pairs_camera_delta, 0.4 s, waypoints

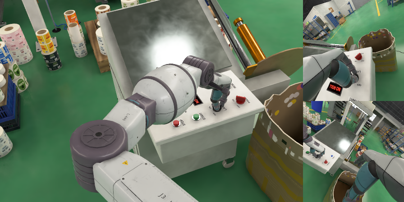R 544 -198 848, 11 74 67, -31 -61 73, 119, tips 21 -14 152, 30 130 154, 6 130 155. L 251 11 1131, 10 73 67, -62 58 -54, 2, tips 23 -45 153, 29 -70 155, 6 -66 154. Camera 1581, -11 -74 -66

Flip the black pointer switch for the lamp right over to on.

R: position x=+0 y=+0 z=+0 | L: position x=-7 y=-18 z=-17 rotation rx=-0.9 ry=-4.9 rz=-4.5 grip=+2 thumb thumb_x=+0 thumb_y=+1 thumb_z=+0 index index_x=+0 index_y=-1 index_z=+0 middle middle_x=+0 middle_y=-1 middle_z=+0
